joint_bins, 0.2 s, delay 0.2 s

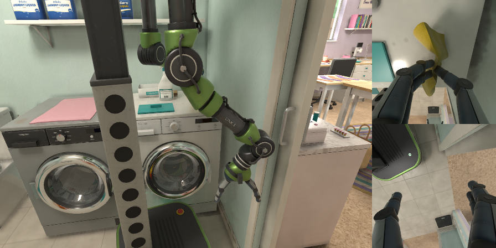R joints 21 -6 57 0 -86 0, 253 -287 731, 7 -3 -100, 94 -34 8, 126, tips 0 -75 146, 12 74 147, -12 74 147. L joints 45 -9 102 35 -73 115, 378 431 960, 0 1 -100, 96 -28 0, 0, tips 0 7 146, 12 -7 148, -12 -6 147. Torso joints 838. Base. Camera -101 -761 1282, 29 87 -41, 95 -33 -2

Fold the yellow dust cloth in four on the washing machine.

128 128 128 128 128 128 255 128 128 128 128 128 128 128 128 128 123 135 126 122 119 140 0 128 128 128 128 128 128 128 128 128 128 128 128 128
